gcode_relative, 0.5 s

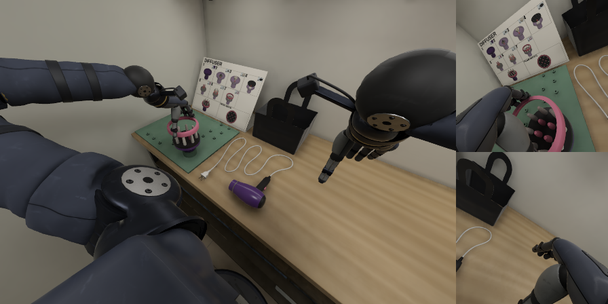R 434 76 235, 0 0 -100, 100 0 0, 96, tips 15 -12 123, 21 106 124, 4 106 125, -13 107 122, -28 104 102. L 297 541 160, 4 -2 -100, -86 -51 -2, 96, tips 15 19 120, 21 -109 123, 4 -110 125, -12 -106 121, -28 -101 104. Base. Head 49 44. Camera 103 62 493, 47 54 -70, 76 -65 0

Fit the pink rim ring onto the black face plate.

T2 G91 G1 X-0.2 Y-1.4 Z-6.6
